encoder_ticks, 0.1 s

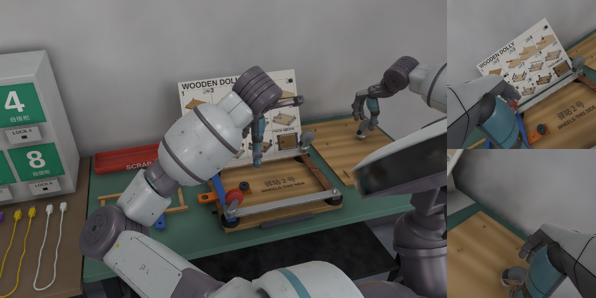R joints 132 58 -97 83 75 -59 29, 904 -434 87, -4 -5 -100, 100 0 -4, 60, tips 21 18 153, 30 98 154, 6 98 155. L joints 106 33 -45 122 51 -115 61, 688 86 212, 0 0 -100, -100 0 0, 119, tips 21 14 152, 30 -130 154, 6 -130 154. Torso joints 283. Base. Camera -89 341 771, 80 -19 -57, -25 -97 -3
3554,2707,950,2991,2902,1373,2378,60,21,18,153,30,98,154,6,98,155,3249,2427,1533,3441,2632,742,2745,119,21,14,152,30,-130,154,6,-130,154,283,0,0,2048

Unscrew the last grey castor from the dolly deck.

3559,2713,962,2995,2910,1372,2376,60,21,18,153,30,98,154,6,99,155,3249,2427,1533,3442,2632,741,2746,119,21,14,152,30,-130,154,6,-130,154,283,0,0,2048
